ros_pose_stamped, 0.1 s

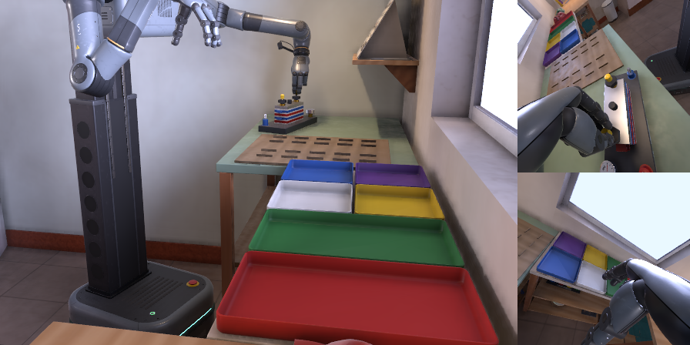R 453 -247 1162, 0 0 -100, 100 0 0, 96, tips 17 -13 122, 29 106 123, 6 107 125, -18 107 121. L 338 610 946, -13 18 -98, -45 87 22, 7, tips 16 -33 124, 24 -54 125, 6 -58 125, -14 -43 56. Base. Camera 1196 -1296 1198, -46 85 -28, 88 48 0
right_pose: {position: {x: 0.4525, y: -0.2469, z: 1.1620}, orientation: {x: 0.707, y: 0.707, z: 0.000, w: 0.000}}
right_gripper: {position: 0.0960}
right_thumb: {thumb_x: 0.0168, thumb_y: -0.0126, thumb_z: 0.1220}
right_index: {index_x: 0.0291, index_y: 0.1060, index_z: 0.1235}
right_middle: {middle_x: 0.0056, middle_y: 0.1069, middle_z: 0.1246}
right_ring: {ring_x: -0.0180, ring_y: 0.1068, ring_z: 0.1211}
left_pose: {position: {x: 0.3385, y: 0.6095, z: 0.9455}, orientation: {x: 0.238, y: -0.965, z: -0.102, w: 0.040}}
left_gripper: {position: 0.0069}
left_thumb: {thumb_x: 0.0161, thumb_y: -0.0330, thumb_z: 0.1237}
left_index: {index_x: 0.0242, index_y: -0.0545, index_z: 0.1246}
left_middle: {middle_x: 0.0056, middle_y: -0.0583, middle_z: 0.1247}
left_ring: {ring_x: -0.0135, ring_y: -0.0427, ring_z: 0.0562}
base: {forward: 0.0000, left: 0.0000, turn_left: 0.000}

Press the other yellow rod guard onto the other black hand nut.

right_pose: {position: {x: 0.4531, y: -0.2471, z: 1.1616}, orientation: {x: 0.707, y: 0.707, z: 0.000, w: 0.000}}
left_pose: {position: {x: 0.3401, y: 0.6094, z: 0.9460}, orientation: {x: 0.237, y: -0.965, z: -0.102, w: 0.038}}
left_gripper: {position: 0.0000}
left_thumb: {thumb_x: 0.0169, thumb_y: -0.0404, thumb_z: 0.1219}
left_index: {index_x: 0.0242, index_y: -0.0509, index_z: 0.1231}
left_middle: {middle_x: 0.0056, middle_y: -0.0562, middle_z: 0.1236}
left_ring: {ring_x: -0.0134, ring_y: -0.0423, ring_z: 0.0569}
